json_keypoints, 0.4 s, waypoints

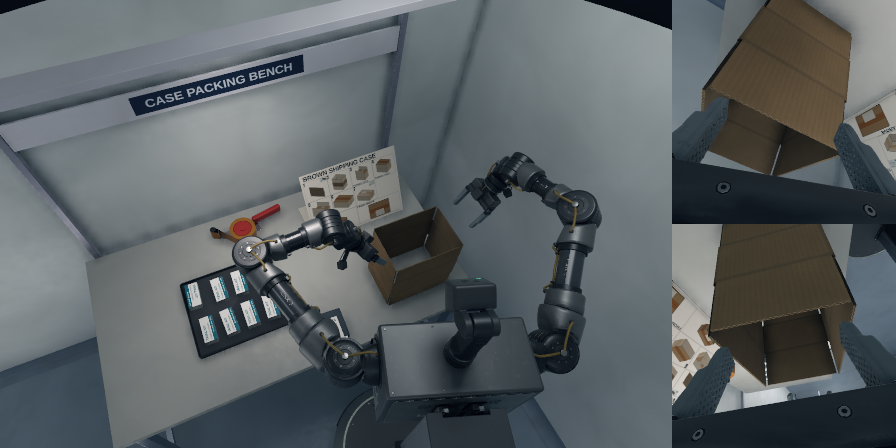R 619 -208 346, -18 51 -84, -94 -34 0, 96. L 497 125 314, 17 -51 -84, 83 54 -16, 96. Base. Camera -265 320 1649, 55 -5 -83, -6 -100 2
{"right": {"points": [640.6, -269.0, 447.3, 673.6, -188.7, 346.3, 564.6, -227.6, 346.0]}, "left": {"points": [476.6, 186.7, 415.5, 545.5, 156.6, 305.3, 449.1, 94.0, 323.5]}, "base": [0.0, 0.0, 0.000]}

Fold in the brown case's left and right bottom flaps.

{"right": {"points": [646.6, -248.7, 450.3, 686.1, -187.4, 338.9, 577.1, -226.4, 338.9]}, "left": {"points": [498.0, 163.1, 445.4, 566.8, 142.8, 332.9, 458.5, 100.2, 334.7]}, "base": [-0.2, 0.0, 0.000]}
